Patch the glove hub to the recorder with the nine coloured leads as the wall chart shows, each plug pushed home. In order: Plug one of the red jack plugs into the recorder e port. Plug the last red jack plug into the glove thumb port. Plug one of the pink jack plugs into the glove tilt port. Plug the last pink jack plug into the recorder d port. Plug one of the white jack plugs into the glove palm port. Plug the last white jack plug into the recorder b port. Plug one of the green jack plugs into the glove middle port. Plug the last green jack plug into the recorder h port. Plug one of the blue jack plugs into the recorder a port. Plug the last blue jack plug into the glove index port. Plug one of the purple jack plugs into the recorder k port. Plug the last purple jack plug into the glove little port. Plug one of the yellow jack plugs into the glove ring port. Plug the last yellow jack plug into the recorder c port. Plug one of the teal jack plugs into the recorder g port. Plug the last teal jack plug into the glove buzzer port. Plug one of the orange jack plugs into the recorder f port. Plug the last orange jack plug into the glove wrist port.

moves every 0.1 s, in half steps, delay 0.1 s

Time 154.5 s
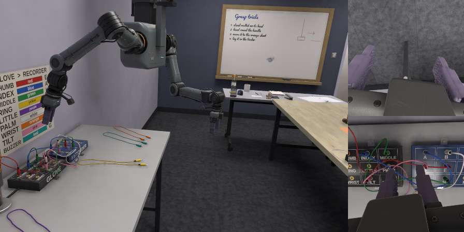C517 R352605551470595499496500600031e431492548 L569642652500600500459500409094e509590719

R500498500e506506500 L500510500e500510500
Re508510501 L500512500e500518500
Re508512501 L500514500e500520500
Re508512501 L500518500e500520500
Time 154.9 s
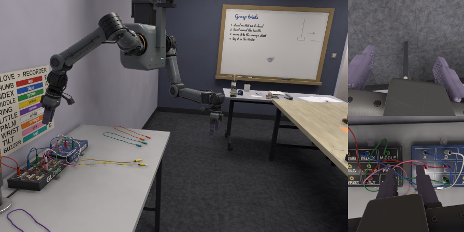C517 R351604551470595499496500600031e432493549 L569644652500600500459500409094e509592719

Re510514501 L500522500e500522500
Re510516501 L500526500e500526500
Re512518502 L500528500e500528500
Re512520502 L500530500e500530500
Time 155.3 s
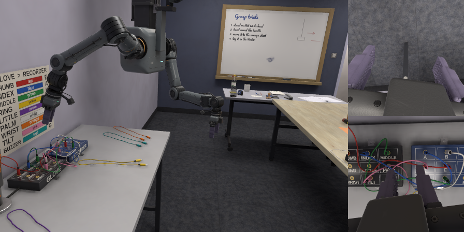C517 R352604551470595499496500600031e434496549 L569650652500600500459500409094e509596719

Re514522503 L500532500e500534500
Re513524504 L500534500e500536500
Re513524504 L500538500e500538500
Re513526504 L500540500e500540500
